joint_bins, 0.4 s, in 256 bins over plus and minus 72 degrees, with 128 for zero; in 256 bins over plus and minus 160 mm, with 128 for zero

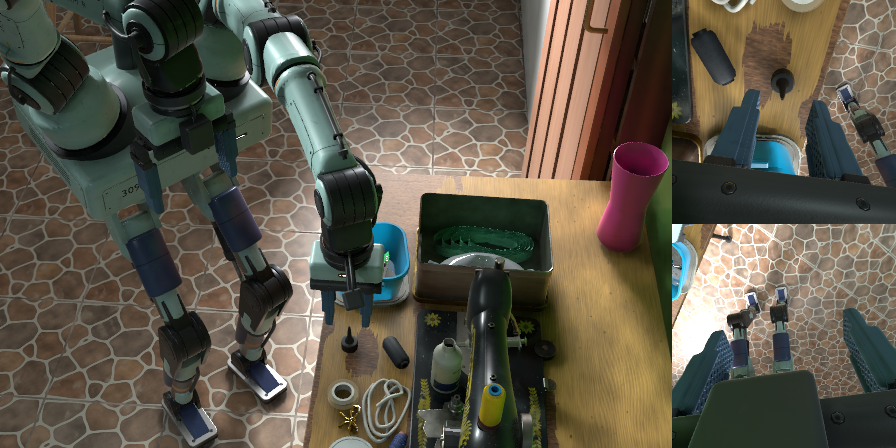R joints -19 16 -2 72 -21 89 15, 393 -174 316, 0 0 -100, 0 -100 0, 94. L joints -29 70 -22 33 -1 79 156, 517 -31 72, 0 0 -100, -70 -71 0, 40. Torso joints 280. Camera 1147 -531 1041, -57 43 -70, 62 78 -2

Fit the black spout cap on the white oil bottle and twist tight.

128 128 128 128 128 128 128 255 128 128 128 129 128 126 132 108 128
